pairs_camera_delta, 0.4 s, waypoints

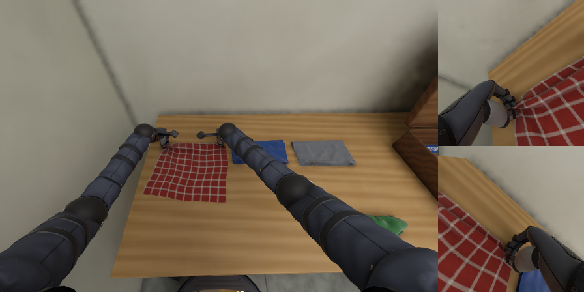R 10 -6 870, 0 63 77, -8 -77 63, 0, tips 16 43 123, 23 55 125, 6 54 124, -10 43 56, -22 42 51. L -260 -4 868, 0 63 77, 4 77 -63, 0, tips 14 -40 123, 23 -54 125, 7 -54 124, -11 -43 56, -22 -42 51. Base. Head 0 50. Camera 680, 0 -64 -77

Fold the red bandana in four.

R: position x=+1 y=+2 z=+7 rotation rx=-0.8 ry=+0.0 rz=+0.1 thumb thumb_x=+1 thumb_y=+8 thumb_z=-3 index index_x=-1 index_y=-4 index_z=-1 middle middle_x=+0 middle_y=-3 middle_z=-1 ring ring_x=+0 ring_y=+0 ring_z=+0 little little_x=+1 little_y=+0 little_z=+0 | L: position x=+0 y=+2 z=+7 rotation rx=-0.8 ry=+0.2 rz=-0.2 thumb thumb_x=+2 thumb_y=-8 thumb_z=-3 index index_x=-1 index_y=+5 index_z=-2 middle middle_x=+0 middle_y=+4 middle_z=-2 ring ring_x=+0 ring_y=+0 ring_z=+0 little little_x=+0 little_y=+0 little_z=+0 | base forward=+0 left=+0 turn_left=+0.0 | head pan=+0.0 tilt=+0.2
